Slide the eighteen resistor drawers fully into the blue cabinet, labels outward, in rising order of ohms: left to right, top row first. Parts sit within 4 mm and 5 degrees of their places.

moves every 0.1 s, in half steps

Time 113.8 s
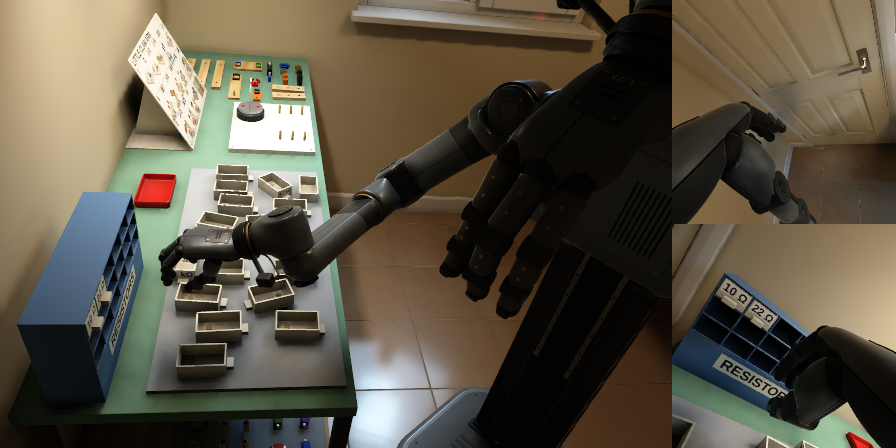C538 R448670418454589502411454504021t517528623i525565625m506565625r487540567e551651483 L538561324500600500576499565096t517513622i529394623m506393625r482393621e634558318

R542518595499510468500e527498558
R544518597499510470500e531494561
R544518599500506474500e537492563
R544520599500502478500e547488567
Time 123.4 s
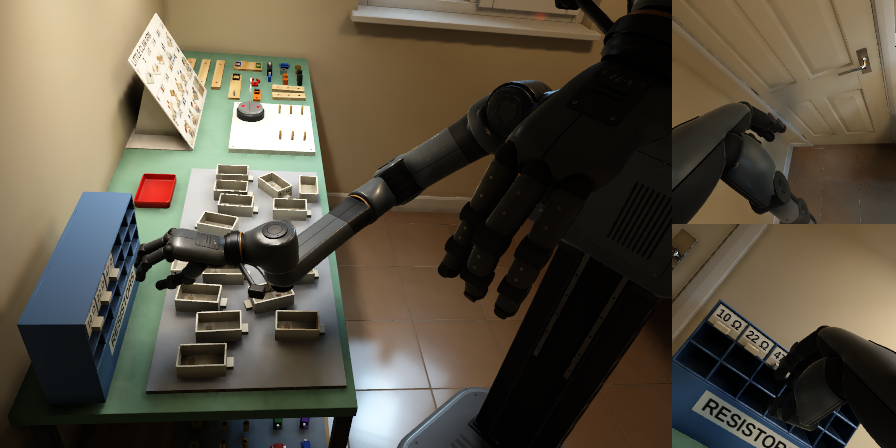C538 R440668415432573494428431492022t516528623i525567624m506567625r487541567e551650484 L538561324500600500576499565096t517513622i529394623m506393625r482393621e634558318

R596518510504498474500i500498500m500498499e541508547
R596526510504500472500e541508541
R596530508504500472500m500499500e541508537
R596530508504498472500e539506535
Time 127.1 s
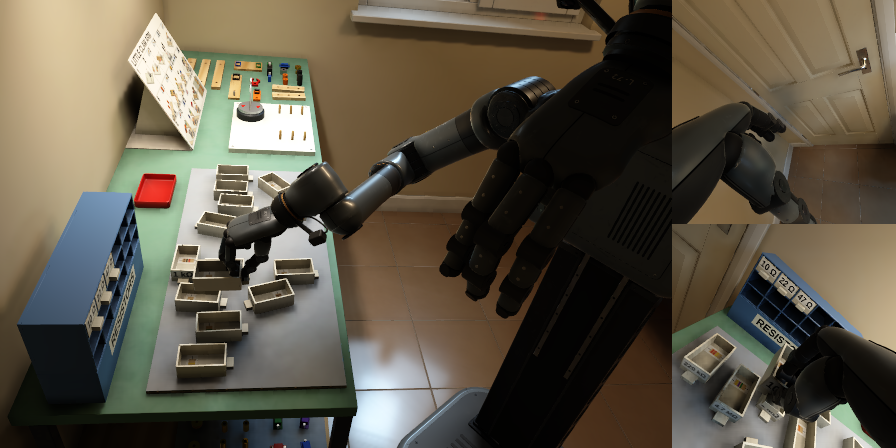C538 R470669427484599499402484485000t516540622i524553624m506552624r487541560e557646501 L538561324500600500576500565096t517513622i529394623m506393625r482393621e634558318

R402458512500498508500r500501497
R406462512500500508500
R414468507498500506500
R430480503
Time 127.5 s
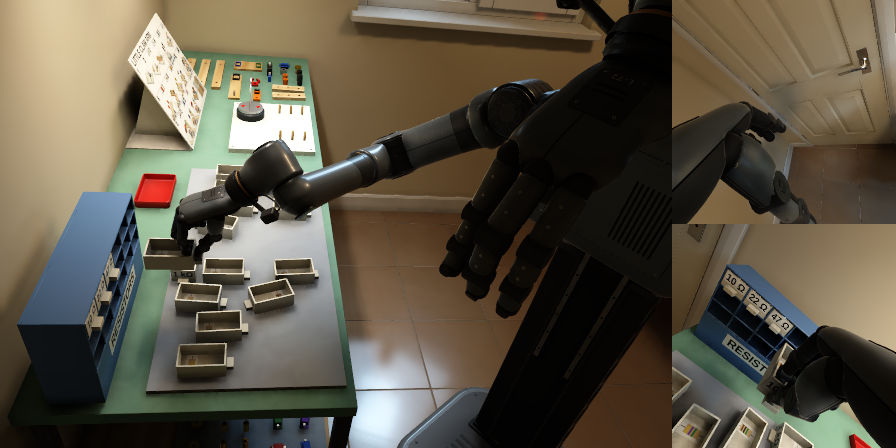C538 R449661429480598498403480485000t516540622i524553624m506552624r487542557e546641495 L538561324500600500576500565096t517513622i529394623m506393625r482393621e634558318

R452490501r500501499
R476498500
hold
R500500500500500502500
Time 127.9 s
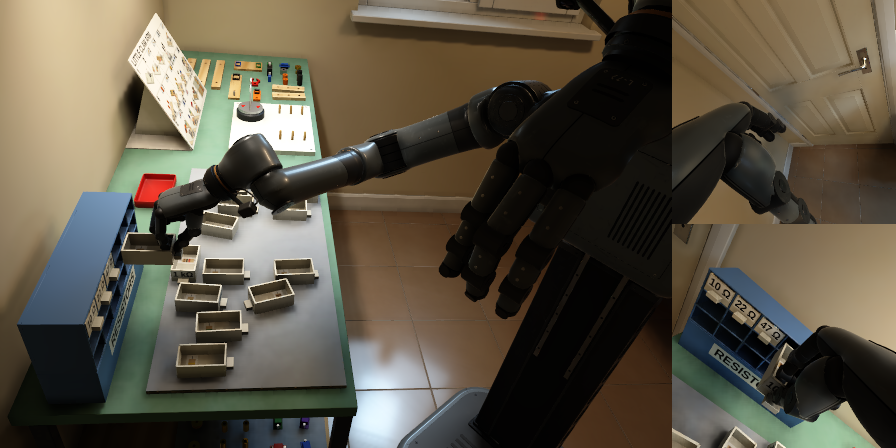C538 R442660430479598498403479485000t516540622i524553624m506552624r486543556e543639492 L538561324500600500576499565096t517513622i529394623m506393625r482393621e634558318

hold
hold
R496500498498500502500
R488498498498498502500
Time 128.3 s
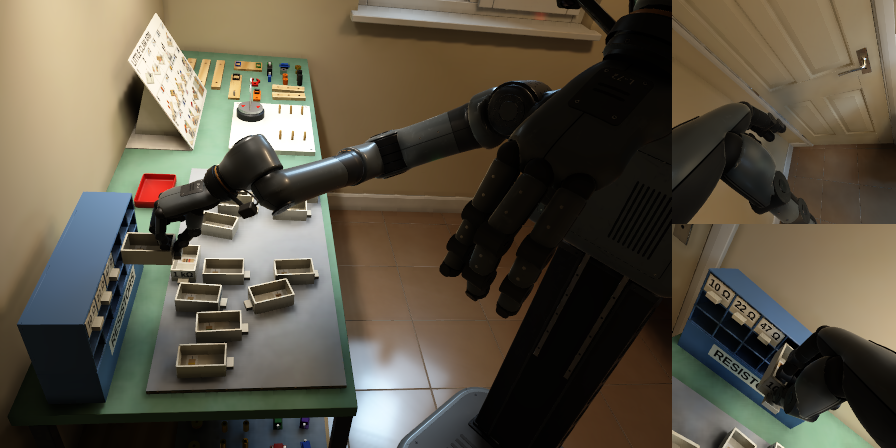C538 R442660429478598497404478485000t516540622i524553624m506552624r486543556e543640492 L538561324500600500576499565096t517513622i529394623m506393625r482393621e634558318

R486498500
R486498500
R486500498
R482500498
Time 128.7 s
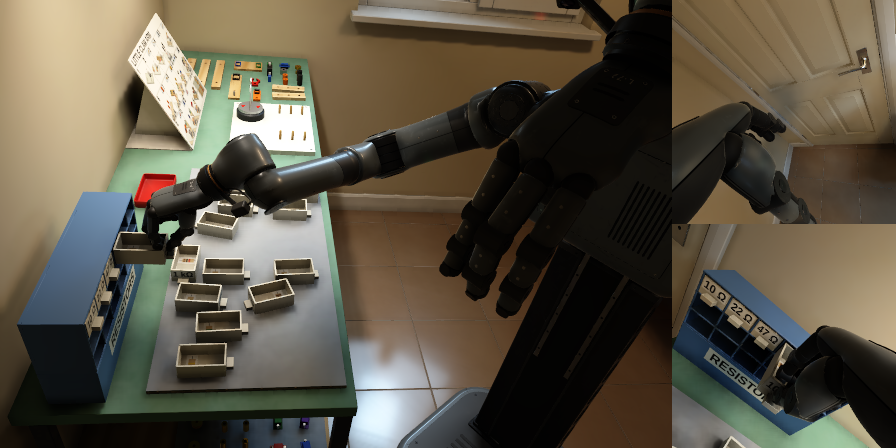C538 R439660429478597497404478484000t516540622i524553624m506552624r486543556e541639490 L538561324500600500576499565096t517513622i529394623m506393625r482393621e634558318

R478498498
R474500498
R472500496498500510500
R476500496498500518500
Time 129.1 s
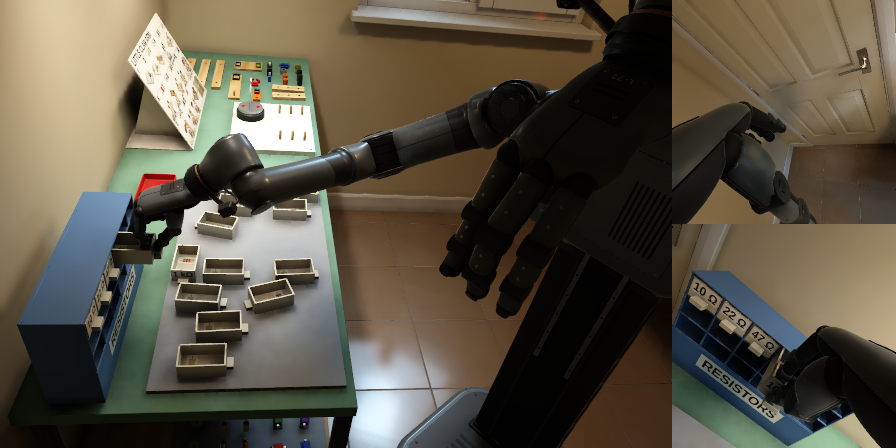C538 R433660429475597496404475484000t516540622i524553624m506552624r486543556e539638487 L538561324500600500576499565096t517513622i529394623m506393625r482393621e634558318

R488500498498500514500
hold
hold
R500498500
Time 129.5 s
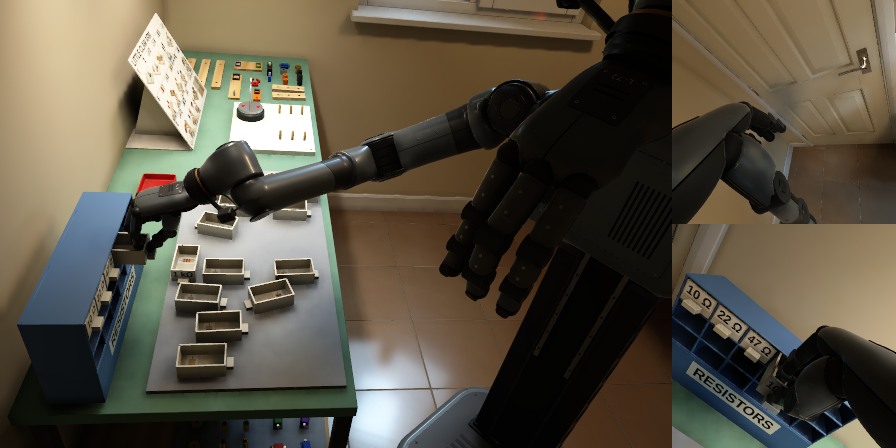C538 R431660429470595496406469484000t516540622i524553624m506552624r486543556e540639487 L538561324500600500576499565096t517513622i529394623m506393625r482393621e634558318

hold
R500498500500502508500t502517493i499490496m500492496
R502494502498504522500t500501500i500499500m500499500
R504490502497504530500t500499500i500501500m500501500
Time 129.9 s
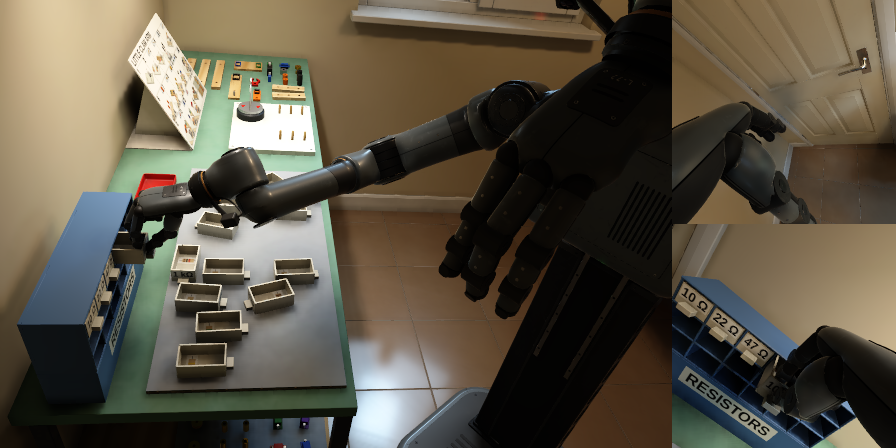C538 R431659429460592496409460486000t516538623i524555625m506554625r486543556e542641488 L538561324500600500576499565096t517513622i529394623m506393625r482393621e634558318

R506482502495506534500t500498500i500501500m500501500
R508478500495506534500t500498499i500502499m500501498
R512478500497504534500t500499499i500502499m500502498
R522488502497504534500t500494500i501507500m500508499r500499504e544536501
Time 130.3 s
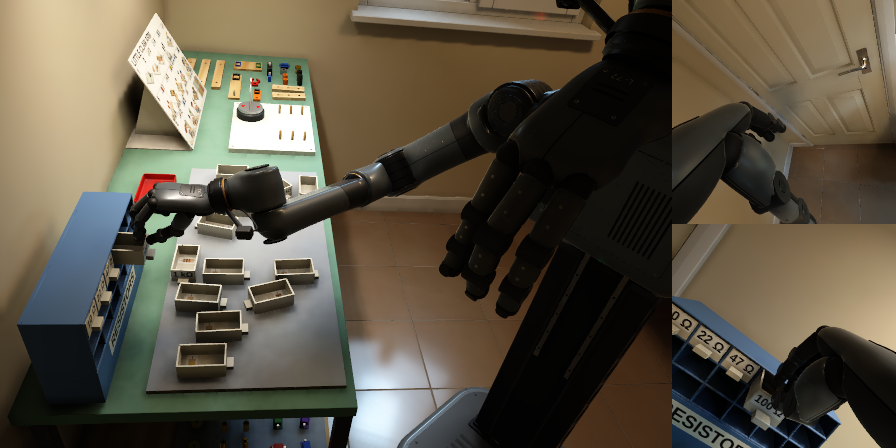C538 R432655428441581494420441490003t516536622i524556624m506555623r486543556e549648488 L538561324500600500576499565096t517513622i529394623m506393625r482393621e634558318

R536500503495506534500t500495501m500508501r500498506e558542499
R546520503496504526500r500497507
R548542505498502514500t501498501r500499506
R536556503r500500504
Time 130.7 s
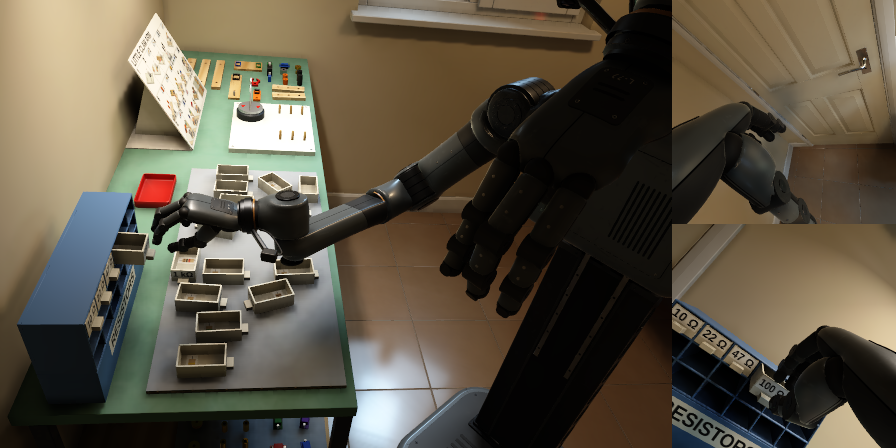C538 R442660429427568494432427493016t517531623i525563625m506563624r487540564e562656488 L538561324500600500576499565096t517513622i529394623m506393625r482393621e634558318

R516558502r500501503
R488546500r500500502
R458522497
R442506495
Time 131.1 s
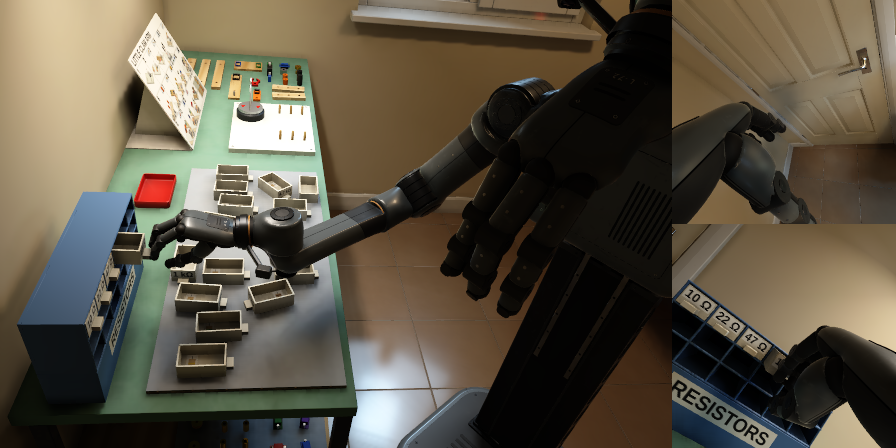C538 R437667429427569494432427493016t517530624i525563625m506563624r487540567e563657485 L538561324500600500576499565096t517513622i529394623m506393625r482393621e634558318

R438500495
R448498497
R466496499
R484498498
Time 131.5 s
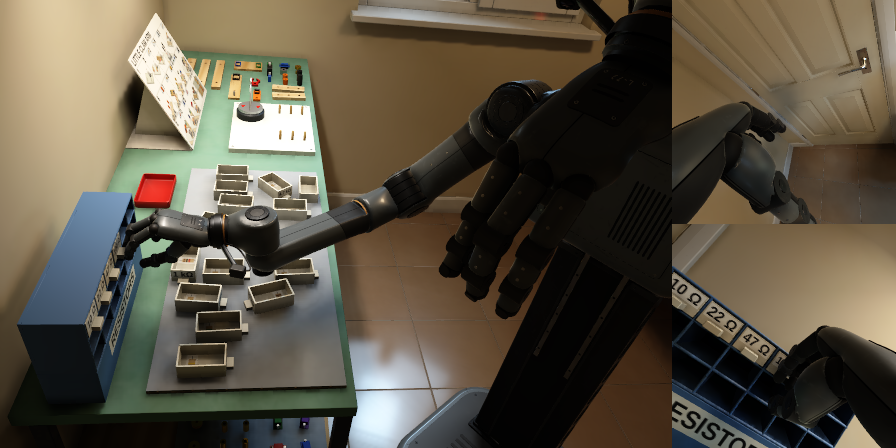C538 R428667428428569494432427493014t517530624i525561624m506561623r487540567e555655479 L538561324500600500576499565096t517513622i529394623m506393625r482393621e634558318

Ri500501500
hold
Ri500502501m500503502
Ri500503501m500504502
